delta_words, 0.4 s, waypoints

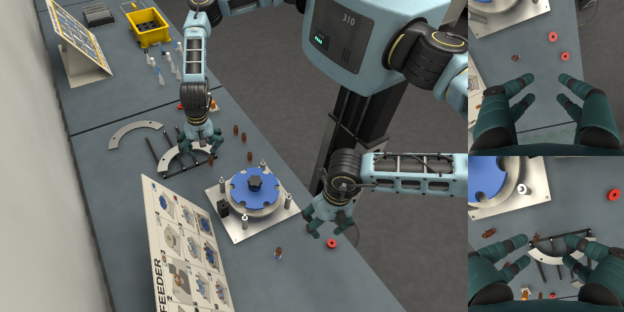R -117 767 685, 0 100 -1, -97 0 -25, 46, tips 19 -31 115, 19 31 115, -19 33 117, -19 -32 116. L 209 721 390, 0 100 0, 99 0 17, 36, tips 18 26 131, 19 -26 131, -19 -26 131, -19 26 131. Base. Camera 1753, -1 76 65, 100 2 0

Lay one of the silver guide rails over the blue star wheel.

R left 32 up 1 away 38 cw 27 close 7t500503498i500498498m500496497r500503497 L tipaway 0 close 1i500500500m500500500r500500500 B500500500
